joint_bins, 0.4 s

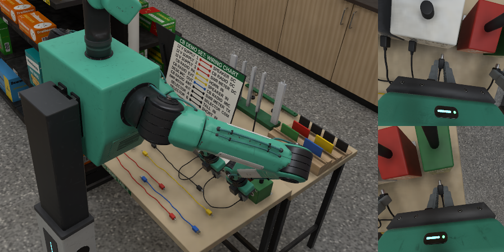R joints 68 47 -123 102 -150 47 -85, 506 -285 52, 34 -3 -94, -7 -100 0, 14. L joints 59 -2 -109 73 -140 65 -88, 519 -126 53, 34 -3 -94, -8 -100 0, 14. Torso joints 859. Base. Camera -578 -962 1335, 58 54 -60, 72 -70 7

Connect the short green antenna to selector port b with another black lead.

131 127 128 121 135 123 121 0 129 128 129 123 131 124 123 0 128 128 128 128
